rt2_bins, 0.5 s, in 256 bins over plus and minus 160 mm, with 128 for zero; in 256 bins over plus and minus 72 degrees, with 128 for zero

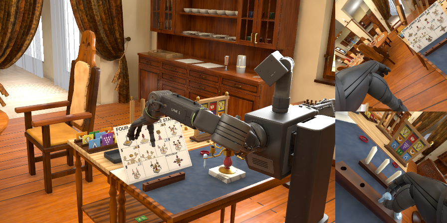R 403 -643 111, 0 0 -100, 99 -12 0, 14, tips 13 24 104, 20 52 106, 6 51 105, -8 34 51, -18 33 46. L 341 453 405, 0 0 -100, -100 0 0, 81, tips 13 10 103, 18 -89 104, 3 -90 105, -11 -90 102, -24 -88 86. Base. Camera -657 1361 918, 67 -69 -28, -71 -70 3

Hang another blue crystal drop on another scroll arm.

0 148 162 190 128 128 141 255 128 128 128 128 128 128 128 128 128 128 128 126 128 129 127 128 128 128 128 128 128 0 128 128 128 128 128 128 128 128 128 128 128 128 128 128 128 128 128 128
